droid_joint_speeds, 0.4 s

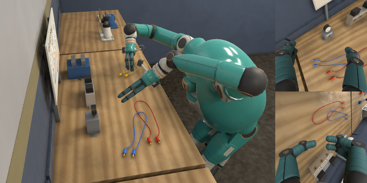R joints 61 86 -11 125 116 -72 -15, 426 -170 149, 11 64 -76, 30 71 64, 22, tips 0 -20 129, 12 19 130, -12 19 130. L joints 13 125 39 130 -92 51 -54, 499 204 240, 71 -22 -67, -50 -82 -26, 126, tips 0 75 145, 12 -74 147, -12 -74 147. Torso joints 369. Base. Camera 672 1213 859, -17 -84 -51, -98 20 0

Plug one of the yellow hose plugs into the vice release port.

[0.68, 0.25, -0.88, -0.13, -0.11, -0.16, -1.04, 0.82, 0.000, 0.000, 0.000, 0.000, 0.000, 0.000, 0.000, 0.000, 0.000, 0.03, 0.01, -0.03, 0.00, 0.01, -0.01, 0.00, 0.00, 0.000, 0.000, 0.000, 0.000, 0.000, 0.000, 0.000, 0.000, 0.000, 0.000, 0.000, 0.000, 0.000]
